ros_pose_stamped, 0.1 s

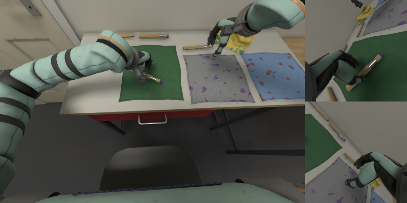R 508 -238 968, 0 0 -100, 100 0 0, 45, tips 13 11 105, 18 68 105, 3 68 105. L 486 5 883, 6 -3 -100, -84 54 -7, 34, tips 13 -16 104, 18 -62 105, 3 -63 105. Base. Head -3 52. Camera 189 -5 1243, 41 -4 -91, -6 -100 1
right_pose: {position: {x: 0.5075, y: -0.2380, z: 0.9677}, orientation: {x: -0.707, y: -0.707, z: 0.000, w: 0.001}}
right_gripper: {position: 0.0448}
right_thumb: {thumb_x: 0.0128, thumb_y: 0.0106, thumb_z: 0.1045}
right_index: {index_x: 0.0177, index_y: 0.0680, index_z: 0.1052}
right_middle: {middle_x: 0.0035, middle_y: 0.0680, middle_z: 0.1051}
left_pose: {position: {x: 0.4860, y: 0.0049, z: 0.8831}, orientation: {x: -0.481, y: 0.876, z: -0.030, w: 0.018}}
left_gripper: {position: 0.0337}
left_thumb: {thumb_x: 0.0125, thumb_y: -0.0164, thumb_z: 0.1043}
left_index: {index_x: 0.0179, index_y: -0.0624, index_z: 0.1051}
left_middle: {middle_x: 0.0035, middle_y: -0.0629, middle_z: 0.1053}
base: {forward: 0.0000, left: 0.0000, turn_left: 0.000}
head: {pan: -0.058, tilt: 0.902}

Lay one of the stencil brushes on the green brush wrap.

right_pose: {position: {x: 0.5079, y: -0.2379, z: 0.9674}, orientation: {x: -0.707, y: -0.707, z: 0.001, w: 0.001}}
right_thumb: {thumb_x: 0.0122, thumb_y: 0.0103, thumb_z: 0.1044}
right_index: {index_x: 0.0177, index_y: 0.0681, index_z: 0.1052}
right_middle: {middle_x: 0.0035, middle_y: 0.0677, middle_z: 0.1048}
left_pose: {position: {x: 0.4862, y: 0.0047, z: 0.8812}, orientation: {x: -0.482, y: 0.876, z: -0.030, w: 0.018}}
left_gripper: {position: 0.0338}
left_thumb: {thumb_x: 0.0127, thumb_y: -0.0164, thumb_z: 0.1042}
left_index: {index_x: 0.0179, index_y: -0.0625, index_z: 0.1051}
left_middle: {middle_x: 0.0035, middle_y: -0.0630, middle_z: 0.1052}
base: {forward: 0.0000, left: 0.0001, turn_left: 0.001}
